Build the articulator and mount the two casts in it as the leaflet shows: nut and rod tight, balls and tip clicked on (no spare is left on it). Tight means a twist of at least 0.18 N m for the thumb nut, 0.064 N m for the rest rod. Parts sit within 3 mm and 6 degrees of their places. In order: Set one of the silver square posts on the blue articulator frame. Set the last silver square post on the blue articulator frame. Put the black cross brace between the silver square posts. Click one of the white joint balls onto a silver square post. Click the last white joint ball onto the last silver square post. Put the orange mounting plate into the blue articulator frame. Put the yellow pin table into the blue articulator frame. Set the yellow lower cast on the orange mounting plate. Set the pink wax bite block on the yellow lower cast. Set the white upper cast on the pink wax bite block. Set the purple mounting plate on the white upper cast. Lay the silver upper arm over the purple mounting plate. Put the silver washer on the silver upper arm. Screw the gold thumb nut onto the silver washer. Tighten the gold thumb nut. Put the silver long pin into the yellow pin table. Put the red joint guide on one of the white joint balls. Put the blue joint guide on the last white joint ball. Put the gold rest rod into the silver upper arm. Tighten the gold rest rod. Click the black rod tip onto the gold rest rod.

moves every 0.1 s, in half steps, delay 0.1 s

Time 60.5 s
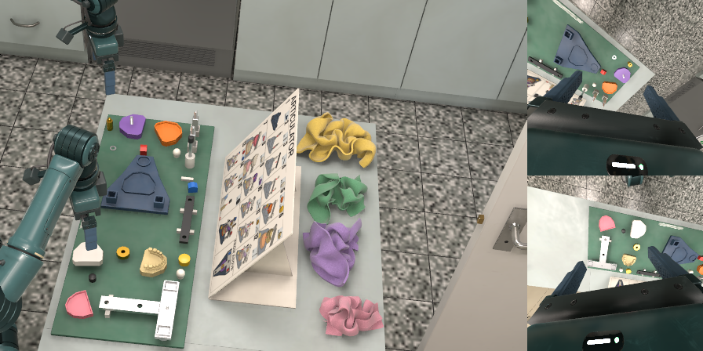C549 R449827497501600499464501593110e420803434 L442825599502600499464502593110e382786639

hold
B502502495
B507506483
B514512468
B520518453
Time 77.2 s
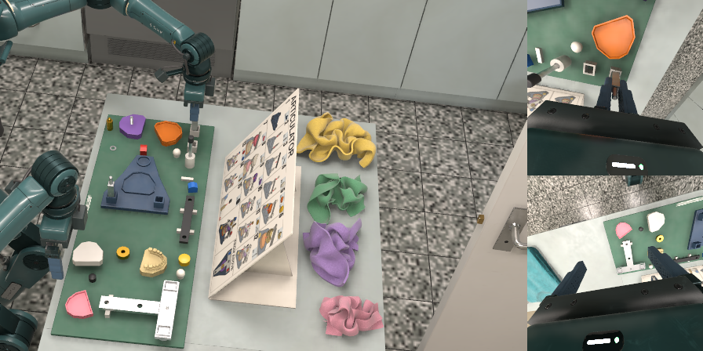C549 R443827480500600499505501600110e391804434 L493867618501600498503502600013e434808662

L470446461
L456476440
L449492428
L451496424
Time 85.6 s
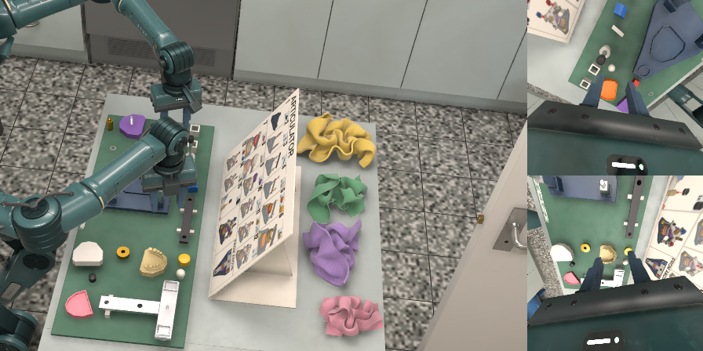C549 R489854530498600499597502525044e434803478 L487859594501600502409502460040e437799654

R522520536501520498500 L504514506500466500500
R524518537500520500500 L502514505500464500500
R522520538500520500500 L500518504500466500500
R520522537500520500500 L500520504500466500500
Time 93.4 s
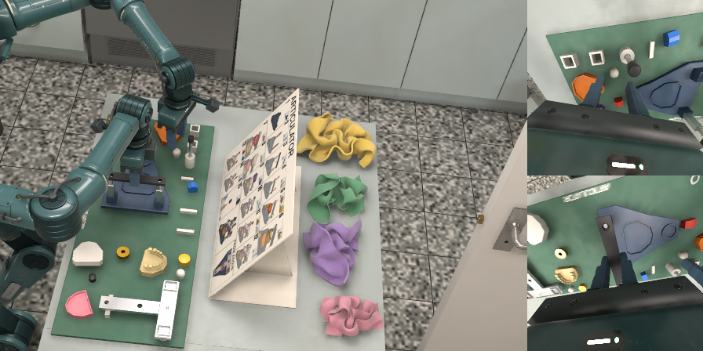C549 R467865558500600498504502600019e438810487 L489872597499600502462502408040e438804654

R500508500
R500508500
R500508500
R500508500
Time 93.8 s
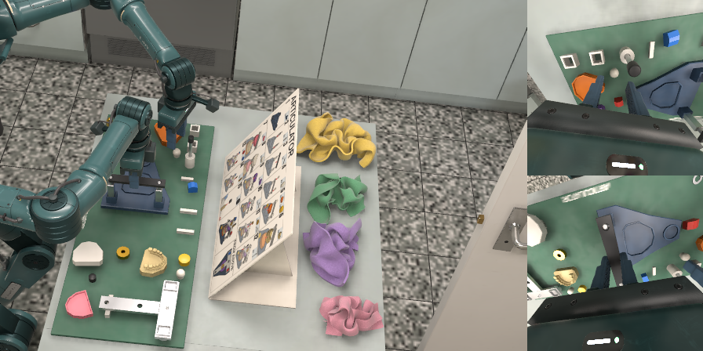C549 R467867558500600498504502600019e438811487 L489872597499600502462502408040e438804654

R500508500
R500508500
R501508498
R500506500
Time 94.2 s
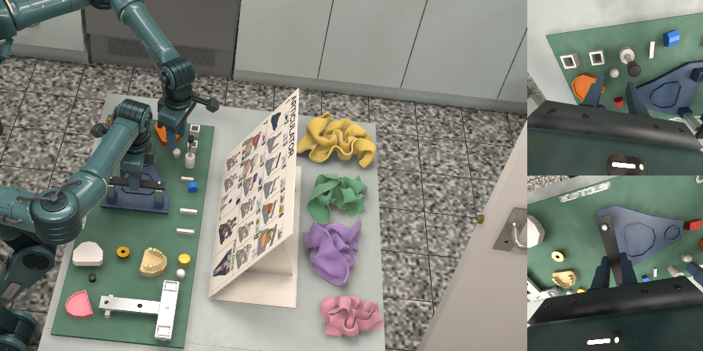C549 R467869558500600498504502600019e438811487 L489872597500600502462502408040e438804654

R500508500
R500508500
R500508500
R500508500
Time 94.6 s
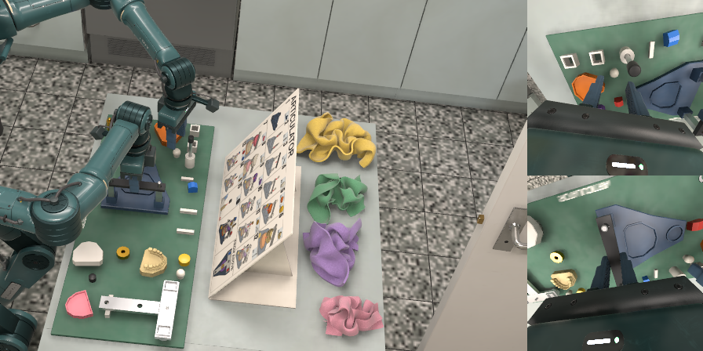C549 R467870558500600498504502600019e438812487 L489872597500600502462502408040e438804654

R500500500
hold
hold
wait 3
R500500500500500500514
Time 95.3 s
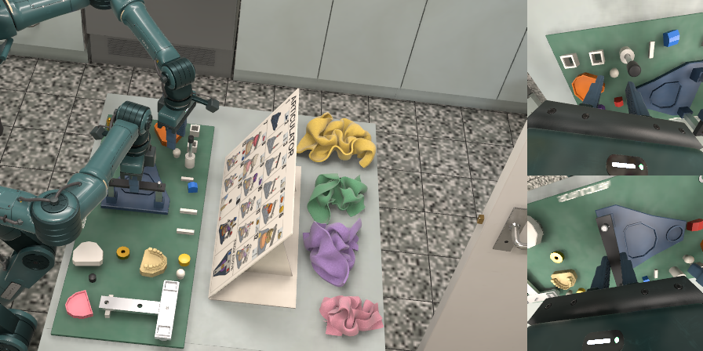C549 R467870558500600498504502600019e438812487 L489872597499600502462502408040e438804654

R500500500500500500511
hold
hold
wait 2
R500478500
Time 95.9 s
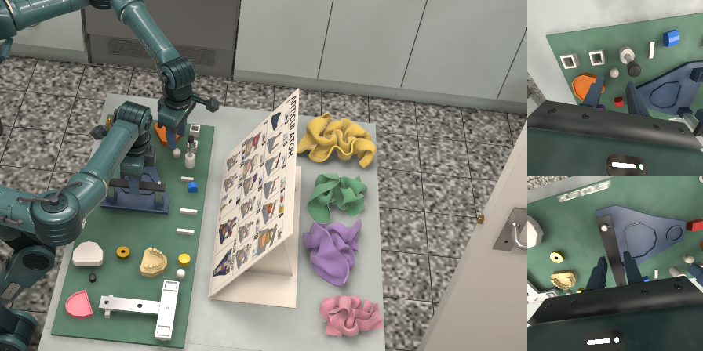C549 R467870558500600498504502600030e438812487 L489872597500600502462502408040e438804654

R501458498500502500500
R505452489500508500500
R512458477500518500500
R517472466500528500500
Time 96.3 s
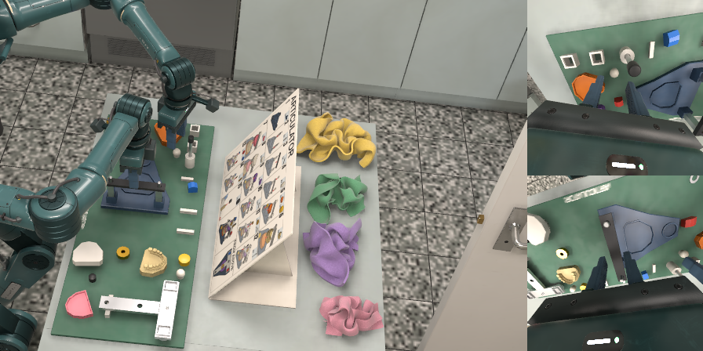C549 R468862557500600498509501600030e437808485 L489872597500600502462502408040e438804654

R521486462500534500500
R522498460500536500500
R523502458500536500500
R524504461500536500500
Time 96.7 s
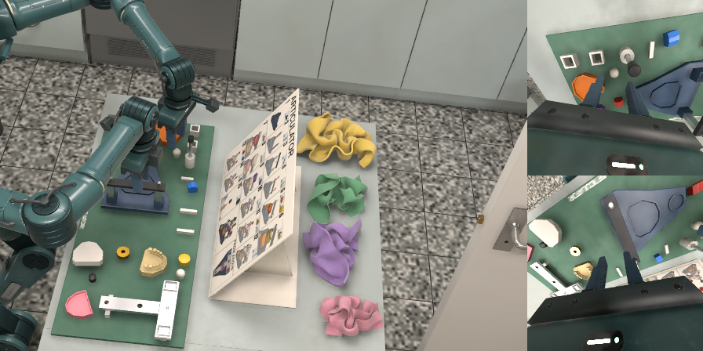C549 R473859548500600499533501594030e436807480 L489872597499600502462502408040e438804654

R527502460500536500500
R525500459500536500500
R523500458500536500500
R523500458500536500500
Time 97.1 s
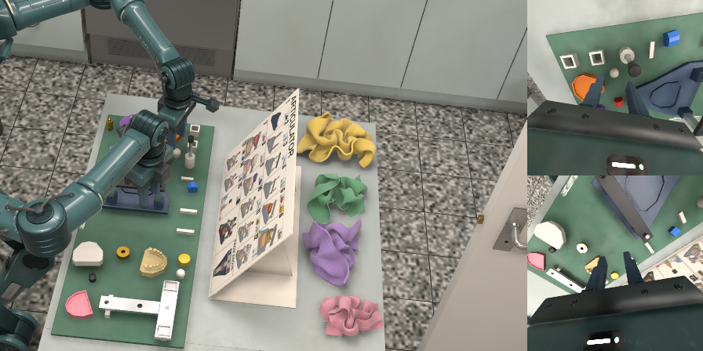C549 R479860539500600499557501582030e434807475 L489872597500600502462502408040e438804654

R523500458500536500503
R525504459500536500500
R527508460498536499500 L500500500500500500496
R527510460498536499496 L500506500
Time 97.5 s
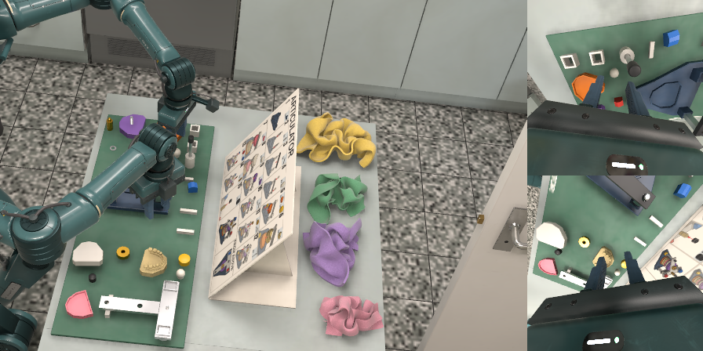C549 R484860529499600499578501563033e432808472 L489872597500600502462502408040e438804654

R527512460500536500500 L499512502
R527512460500536500500 L501518503
R526512462500536500500 L502520501
R526510462500536500500 L502522501
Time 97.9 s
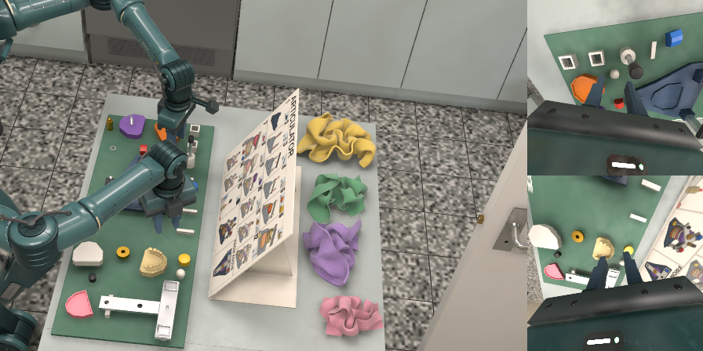C549 R490863520499600499592502540029e432809470 L489875597499600502462502408036e438806654

R527512460500536500500 L501522503
R526514462500536500500 L501524503
R524520465500536500500 L500526500
R517534475498530499500 L501522498
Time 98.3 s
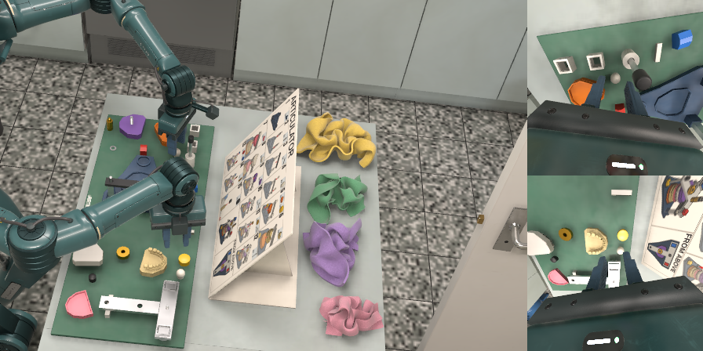C549 R496866511498600500599502513029e432811469 L490880597499600502462502408036e439808654

R510548485498524499500 L500518500
R504546493501516498500 L500514500
R501534498501510498500 L500510500
R500518500
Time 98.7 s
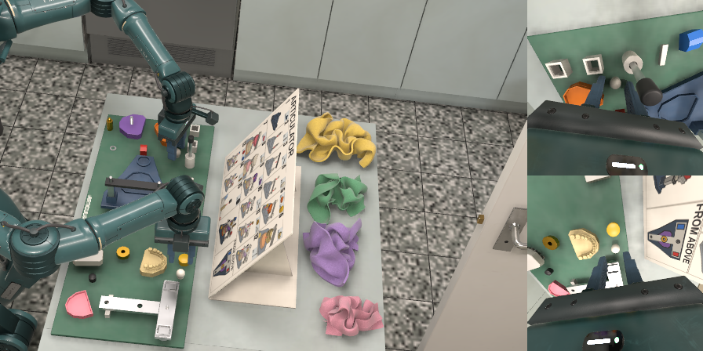C549 R497874508499600500600501497029e431815469 L490884597499600502462502408036e439810653

hold
R499500502500500500500
hold
R500500500 L500500500500500500464
R501506498
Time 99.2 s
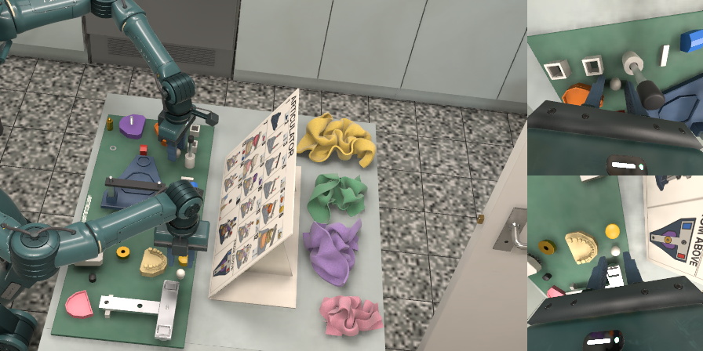C549 R497876508499600500600501496029e431815469 L490884597499600502462502408033e439810653

R501512498
R500518500
R500522500
R500526500
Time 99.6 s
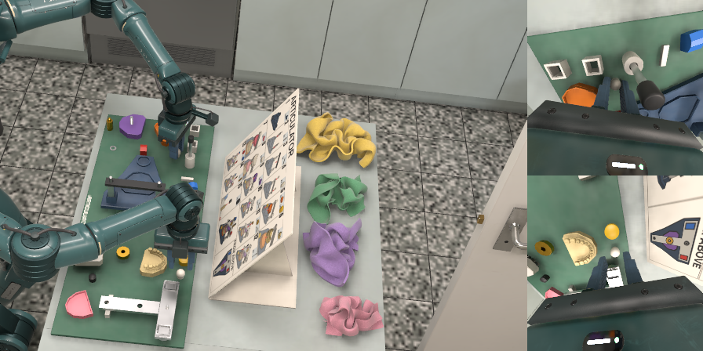C549 R497880508499600500600501496029e431817469 L490884597499600502462502408018e439810653

R501526498
R501522498
R501520498
R500516500
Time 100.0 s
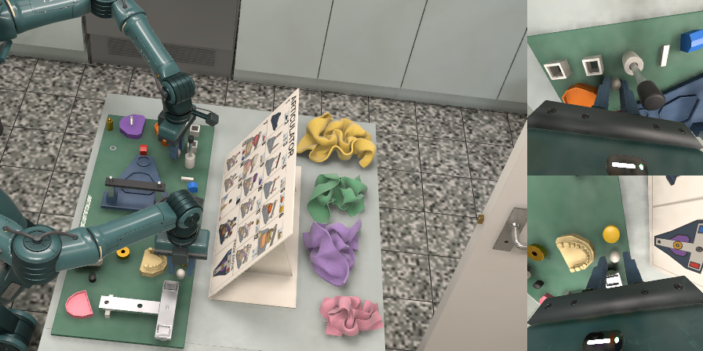C549 R497884507499600500600501496029e432819470 L490884597499600502462502408018e439810653

R500510500
R500504500
R501502498
hold
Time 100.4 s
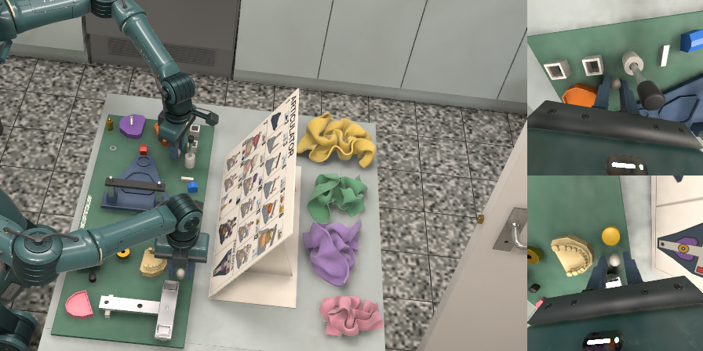C549 R498886507499600500600501496029e432820470 L490884597499600502462502408018e439810653

R500500500
R499500502500500500471 L500496500
L498480499
L498460499
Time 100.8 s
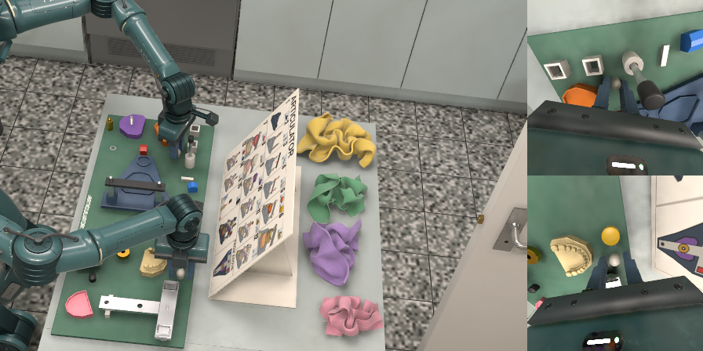C549 R498886507499600500600501496021e432820470 L490883597500600502462502408018e439809654

L492444494500504500500
L487440487500510500500
L481450479500520500500
L479464476500530500500
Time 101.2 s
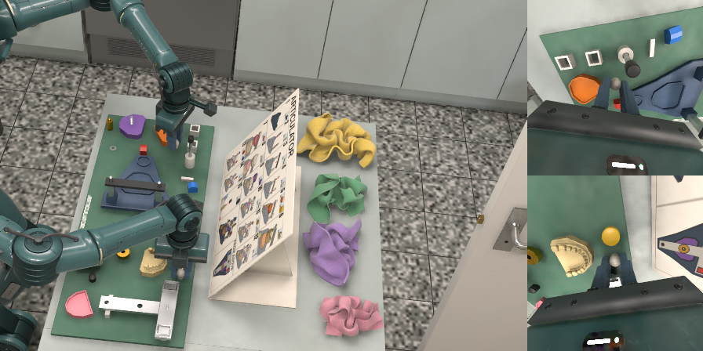C549 R498886507499600500600501496018e432820470 L488872595500600502457502410018e438804654

L475472470502534501500
L472474466499534502500
L472476466499534502500
L472476466500534500500
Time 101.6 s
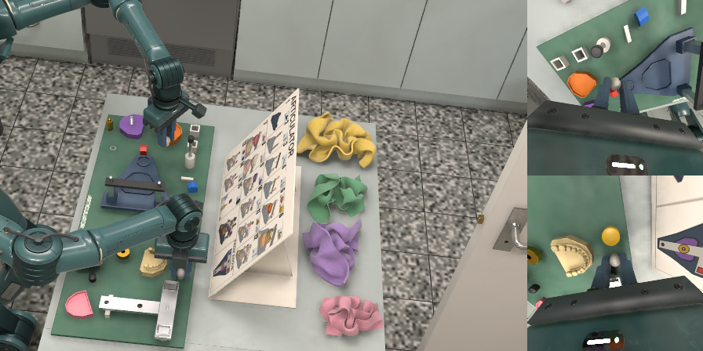C549 R498886507499600500600501496018e432820470 L481865587500600502433502426018e439801652

L472476466500534500500e503480486
L470476465500534500500
L470476465500534500500
L473474464500534500500
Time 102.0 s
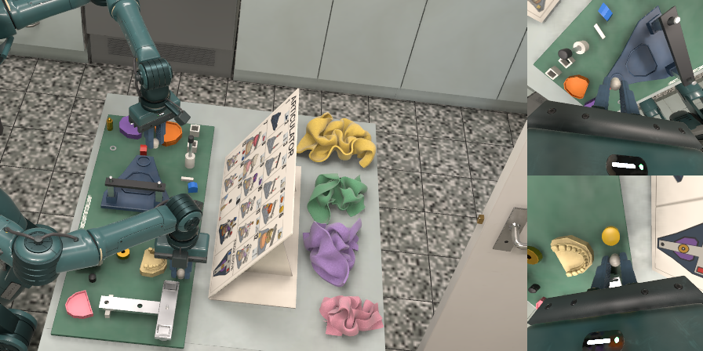C549 R498886507499600500600501496018e432820470 L474860579501600502417502445018e439798649

L472478462499534502500
L469484460499534502500
L463490457500534500500
L460494451500534500500
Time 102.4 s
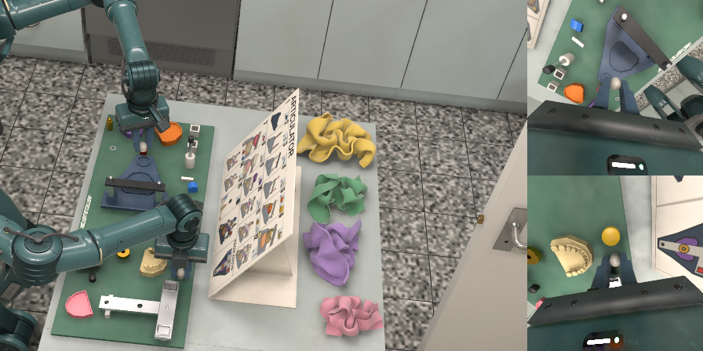C549 R498886507499600500600501496018e432820470 L467856571501600502406501465018e441796644

L457498447500536500500
L457500447500534500500
L461498452500530500500
L467498459500526500500
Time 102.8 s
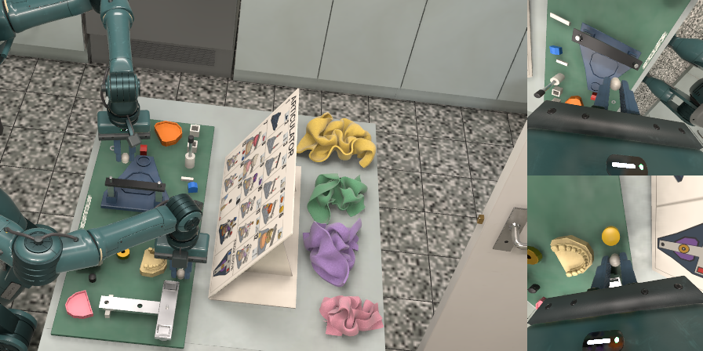C549 R498886507499600500600501496018e432820470 L456855559502600502400502493018e443795635

L474500471499520502500
L481500479497514501500
hold
L497500496500502500500
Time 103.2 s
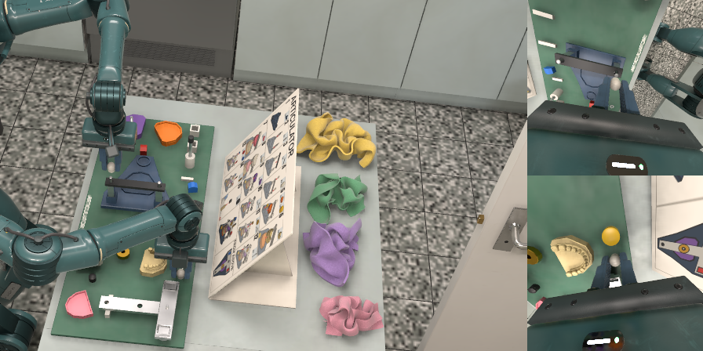C549 R498886507499600500600501496018e432820470 L452855554502600501400502504018e444796632

hold
hold
hold
L501502503
L501504503
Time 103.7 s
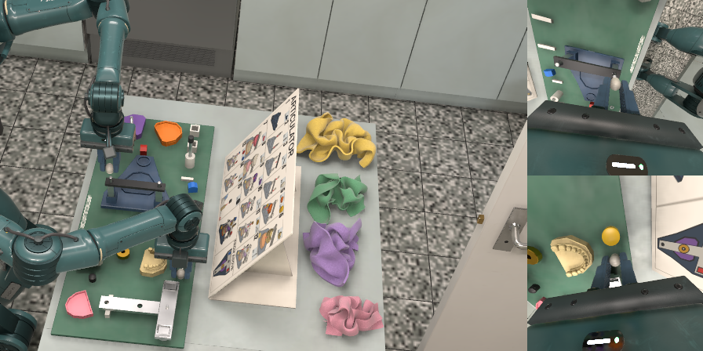C549 R498886507499600500600501496018e432820470 L452855554501600501400501504018e444796632

L501508503
L499508502
L499508502
L501508503
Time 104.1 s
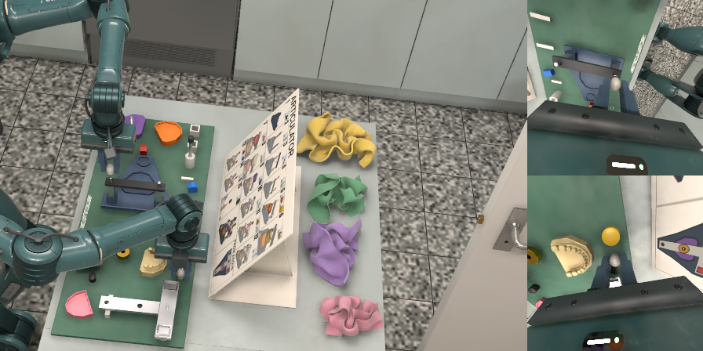C549 R498886507499600500600501496018e432820470 L452857554502600501400501504018e444796632

L501510503
L500510500
L498510499
L498508499
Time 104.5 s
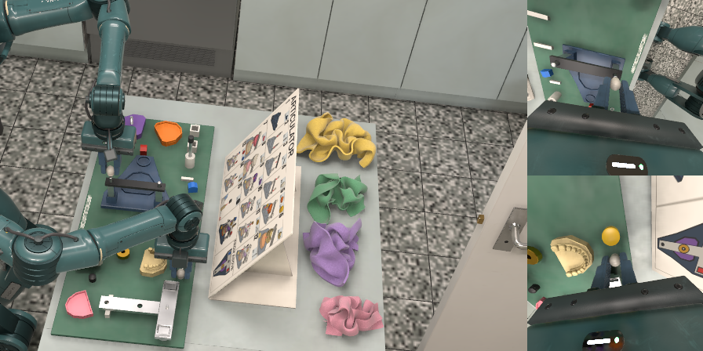C549 R498886507499600500600501496018e432820470 L452859555501600501400501504018e444797632

L500508500
L502508501
L502510501
L502508501
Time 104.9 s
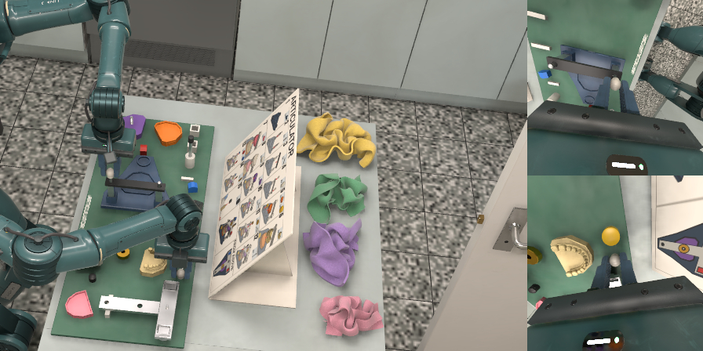C549 R498886507499600500600501496018e432820470 L452861555502600501400501504018e444798632

L499510502
L500510500
L500508500
L500508500
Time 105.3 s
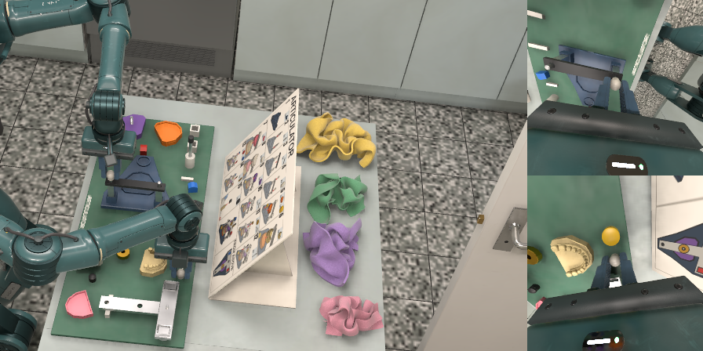C549 R498886507499600500600501496018e432820470 L452863555501600501400501504018e445799632

L497508501
L500510500
L500510500
L502512501
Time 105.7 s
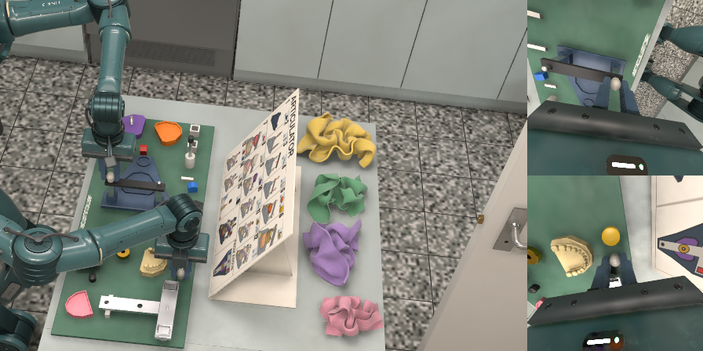C549 R497886507499600500600501496018e432820470 L452864555502600501400502504018e445800632

L501512503
L501516503
hold
L502500501500500500500
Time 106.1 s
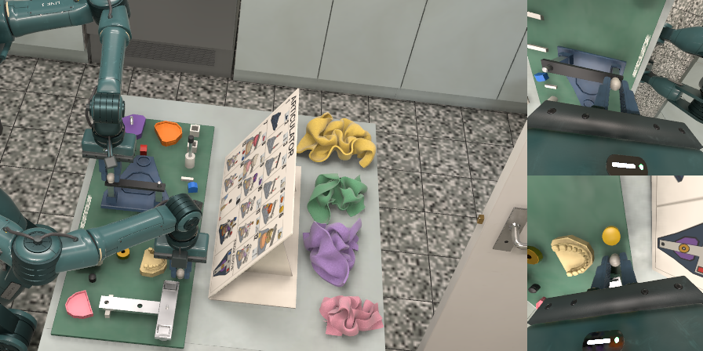C549 R497886507499600500600501496018e432820470 L452864554502600500400502504018e445800632

hold
hold
L499502502
hold
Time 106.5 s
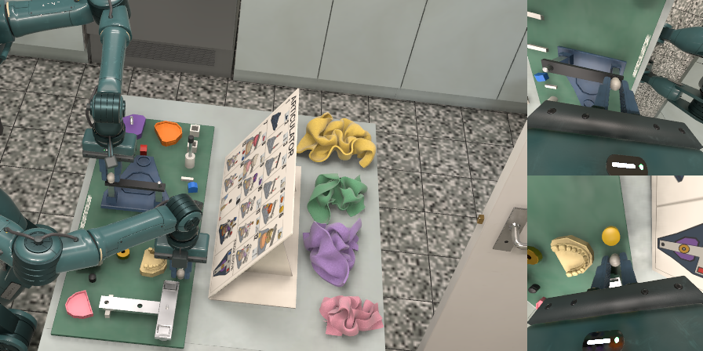C549 R497886507499600500600501496018e432820470 L452864555502600500400502504018e445800633

hold
L499500502503500499500
L500500500
L500500500502500501500
L500498500
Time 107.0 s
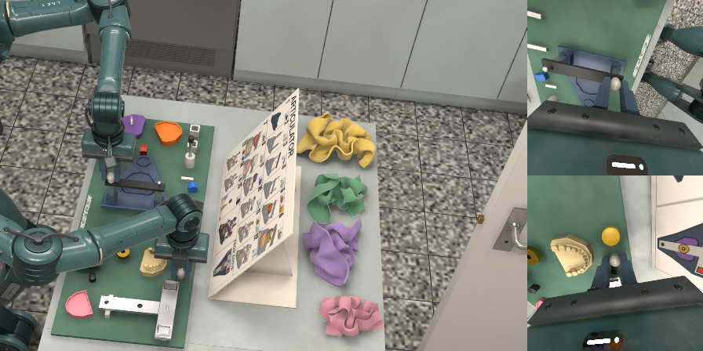C549 R498886507499600500600501496018e432820470 L452864555502600501400502504018e445800632

hold
L500496500
hold
hold
